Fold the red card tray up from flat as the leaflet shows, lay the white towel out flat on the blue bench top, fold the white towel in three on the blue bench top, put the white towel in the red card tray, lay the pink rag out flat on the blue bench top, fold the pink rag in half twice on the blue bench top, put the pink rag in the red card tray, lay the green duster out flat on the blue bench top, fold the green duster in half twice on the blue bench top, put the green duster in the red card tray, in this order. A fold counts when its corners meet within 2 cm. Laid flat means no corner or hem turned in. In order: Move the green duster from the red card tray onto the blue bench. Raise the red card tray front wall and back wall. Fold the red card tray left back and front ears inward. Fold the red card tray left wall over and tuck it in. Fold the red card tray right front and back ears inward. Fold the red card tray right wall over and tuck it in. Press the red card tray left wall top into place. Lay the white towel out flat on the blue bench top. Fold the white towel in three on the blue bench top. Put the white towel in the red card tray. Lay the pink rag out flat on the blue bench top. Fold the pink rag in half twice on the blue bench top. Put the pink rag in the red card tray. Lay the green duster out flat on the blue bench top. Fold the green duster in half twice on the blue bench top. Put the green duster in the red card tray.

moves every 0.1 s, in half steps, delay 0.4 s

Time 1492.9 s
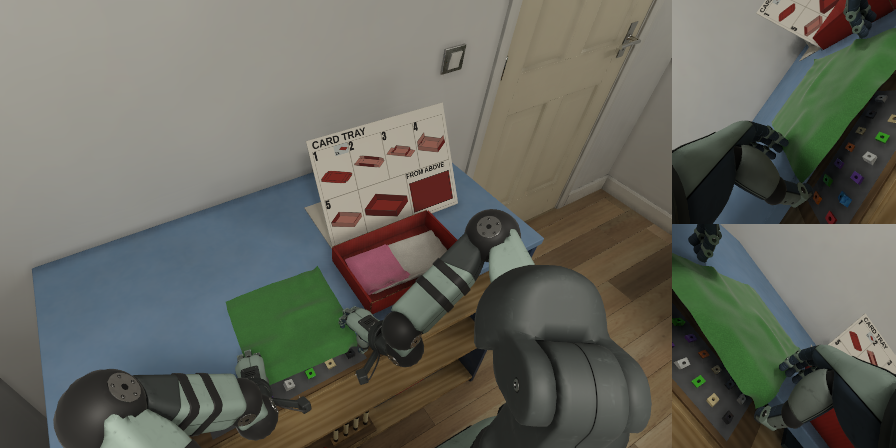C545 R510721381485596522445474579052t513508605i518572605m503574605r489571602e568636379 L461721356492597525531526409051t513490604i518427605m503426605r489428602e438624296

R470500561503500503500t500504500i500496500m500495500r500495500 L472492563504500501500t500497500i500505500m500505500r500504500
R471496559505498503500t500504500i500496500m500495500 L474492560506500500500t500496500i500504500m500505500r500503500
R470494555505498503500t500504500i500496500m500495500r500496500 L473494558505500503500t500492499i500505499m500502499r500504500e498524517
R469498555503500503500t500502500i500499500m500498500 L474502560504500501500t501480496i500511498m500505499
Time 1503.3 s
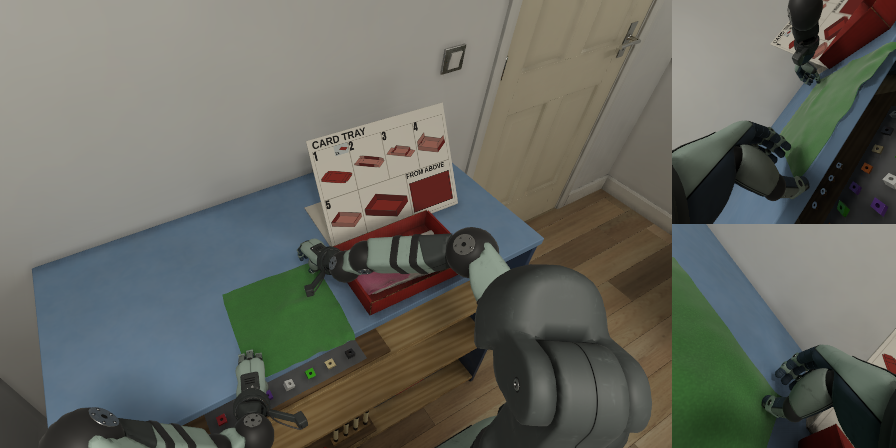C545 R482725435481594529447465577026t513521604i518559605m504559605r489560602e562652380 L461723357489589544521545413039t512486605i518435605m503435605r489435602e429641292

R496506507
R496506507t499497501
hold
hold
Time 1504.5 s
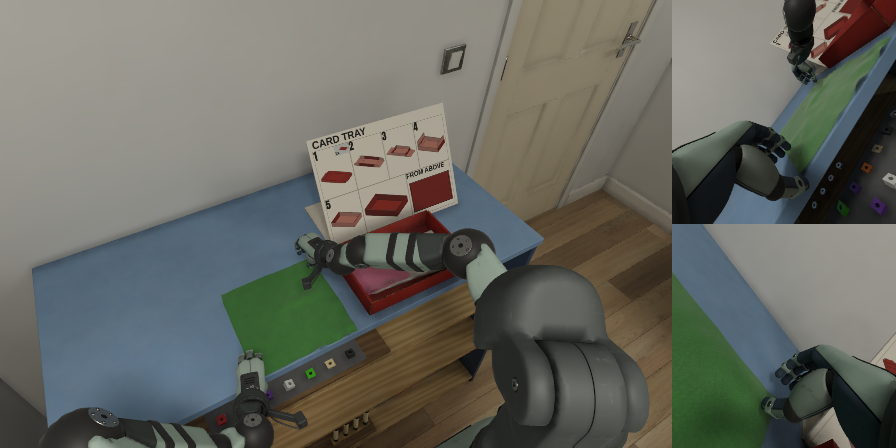C545 R481721437481594528447466577030t512517605i518560605m504560605r489560602e563650380 L461723358490589543521545413039t512486605i518435605m503435605r489435602e429641292

R539496433502498501500t500499500i500502500m500501500r500502500
R544500427i500501500m500501500e540492504
R546502427502498501500i500501500m500502500
R548502428502498501500t500499500i500501500m500501500
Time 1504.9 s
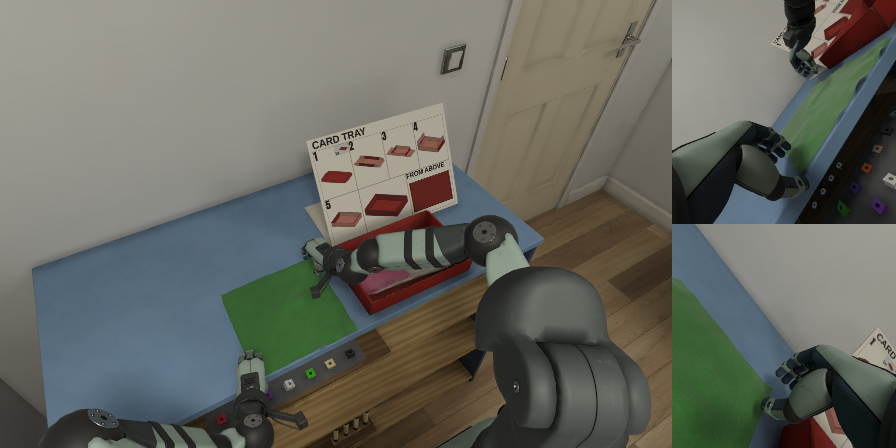C545 R487716425479593530447464577031t513517605i518561605m504561605r489561602e571643381 L461723357489589544521545413039t512486605i518435605m503435605r489435602e429641292

R548502430502498501500m500501500r500501500
R545504431502498501500t500499500i500501500m500501500
R540506430502498501500t500499500i500501500r500501500
R539514434503498503500t500498500i500501500m500501500r500501500e509516504
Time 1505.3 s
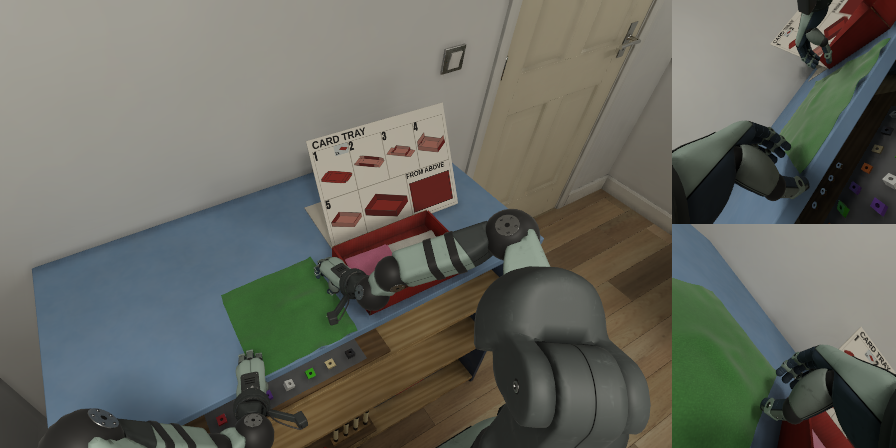C545 R497716409478592532446461575033t513517605i518562605m503562605r489563602e579641382 L461723358490589544521545413039t512486605i518435605m503435605r489435602e429641292

R539524441505498503500i500501500m500501500r500501500
R537530443505498503500t500498500i500502500m500502500r500502500
R534528446505498503500
R520516466m500501500
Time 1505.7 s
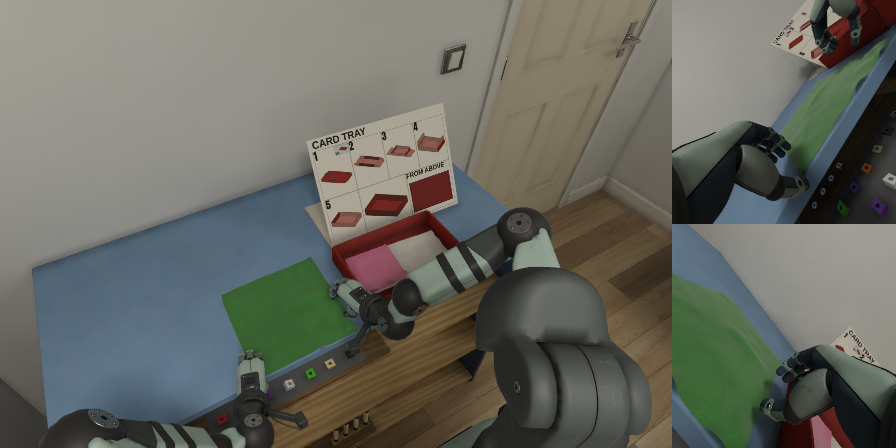C545 R506718395475591533446458573035t513516605i518563605m503563605r489564602e583642382 L461723357490589544521545413039t512486605i518435605m503435605r489435602e429641292

hold
hold
hold
hold
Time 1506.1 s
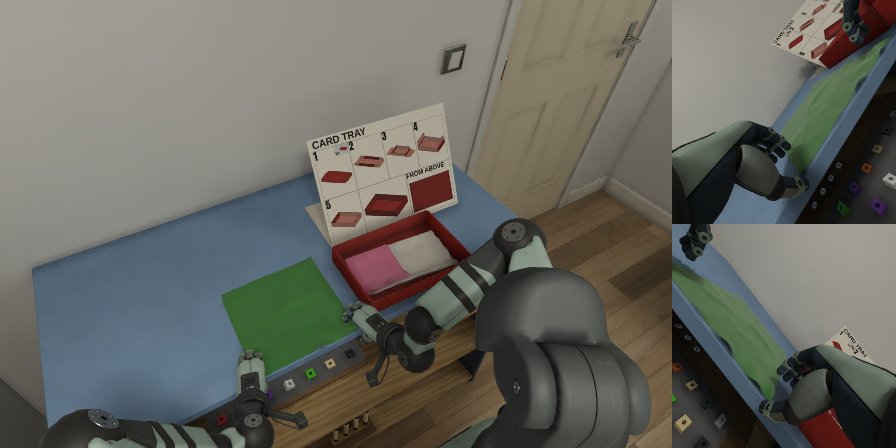C545 R512723385473589536446455571038t512514605i518565605m503565605r489565602e584651384 L461723357490589544521545413039t512486605i518435605m503435605r489435602e429641292

R501498496
Re489476497
Re486472495 Le498506499
Re491486496
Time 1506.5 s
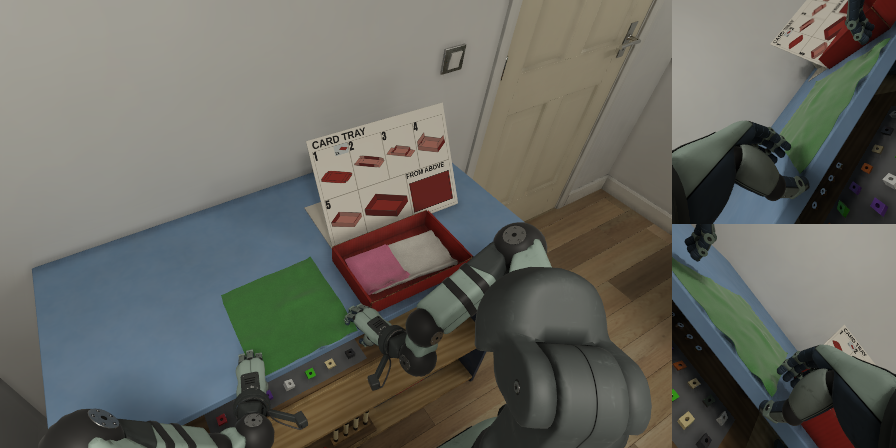C545 R512723385473589536446455571038t512514605i518565605m503565605r489565602e584651384 L461723358489589544521545413039t512486605i518435605m503435605r489435602e429641292

Re498498499
Re498498499
Re498498499
Re498498499
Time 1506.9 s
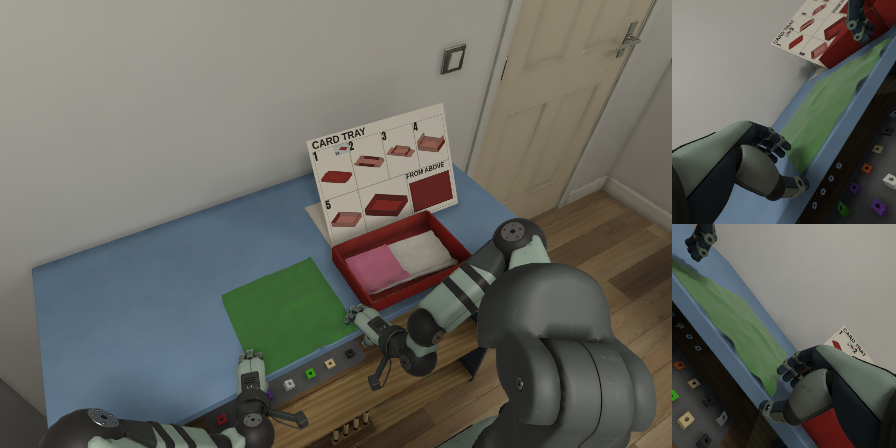C545 R512723385473589536446455571038t512514605i518565605m503565605r489565602e583649384 L461723358489589544521545413039t512486605i518435605m503435605r489435602e428641292

Re498498499
Re498498499
Re496498499
Re496498499
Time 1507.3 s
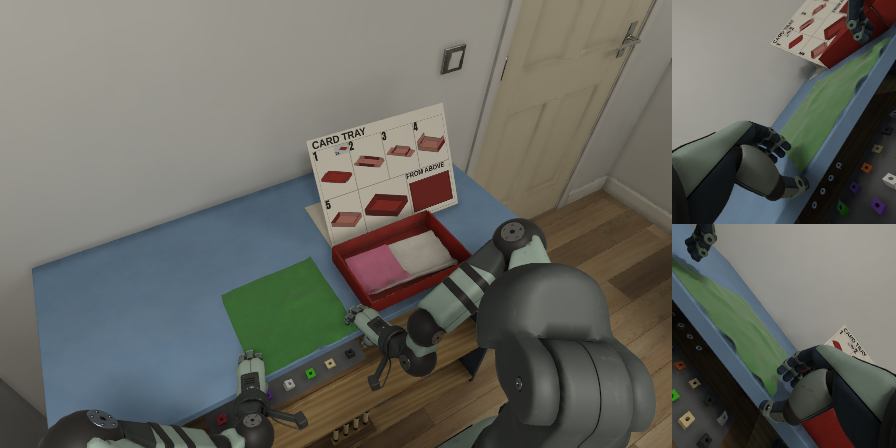C545 R513723385473589536446455571038t512514605i518565605m503565605r489565602e583649384 L461723358489589544521545413039t512486605i518435605m503435605r489435602e428641292

Re498498499
Re498498499
Re498498499
Re496496499
R500508498 L505508497
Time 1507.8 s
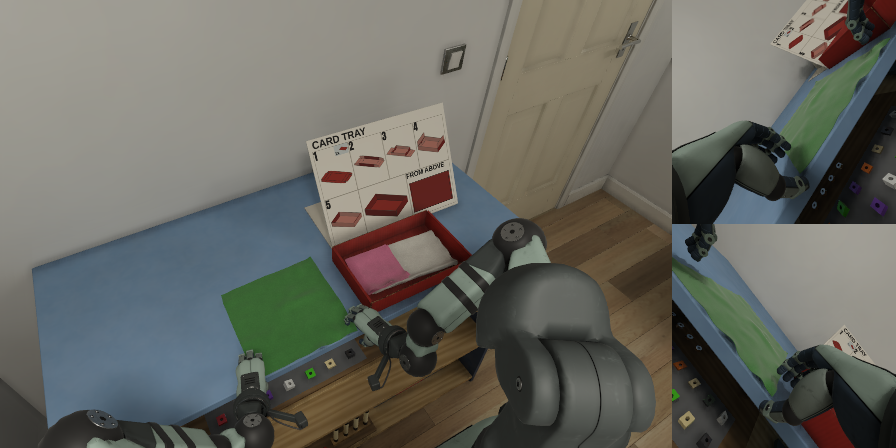C545 R512723385473589536446455571038t512514605i518565605m503565605r489565602e583649384 L461723358489589544521545413039t512486605i518435605m503435605r489435602e428641292

R499524504 L509524496498500500500
R498526507 L507530496496500501500
R500518506 L503522497
R504514499 L505514495
R505510497 L505510495
